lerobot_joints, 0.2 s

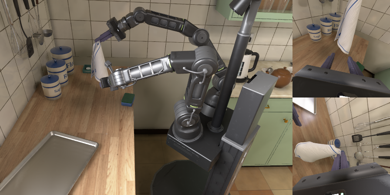R joints -43 43 4 50 -18 45 -89, 621 261 366, 60 59 -55, 40 38 84, 2. L joints 44 -21 9 126 50 45 -93, 474 334 196, 75 -31 -58, -38 -93 0, 50. Torso joints 526. Camera -315 967 824, 52 -63 -58, -75 -66 5
{"right_j1.pos": -43.2, "right_j2.pos": 42.8, "right_j3.pos": 4.2, "right_j4.pos": 50.0, "right_j5.pos": -17.7, "right_j6.pos": 44.8, "right_j7.pos": -88.6, "right_grip.pos": 2, "left_j1.pos": 44.1, "left_j2.pos": -21.4, "left_j3.pos": 9.0, "left_j4.pos": 126.1, "left_j5.pos": 50.4, "left_j6.pos": 45.4, "left_j7.pos": -93.2, "left_grip.pos": 46, "t1.pos": 525.5}

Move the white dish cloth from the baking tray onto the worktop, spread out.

{"right_j1.pos": -43.1, "right_j2.pos": 42.9, "right_j3.pos": 4.2, "right_j4.pos": 50.0, "right_j5.pos": -17.7, "right_j6.pos": 44.7, "right_j7.pos": -88.6, "right_grip.pos": 0, "left_j1.pos": 43.9, "left_j2.pos": -18.7, "left_j3.pos": 9.0, "left_j4.pos": 123.8, "left_j5.pos": 49.9, "left_j6.pos": 45.8, "left_j7.pos": -93.5, "left_grip.pos": 27, "t1.pos": 525.5}
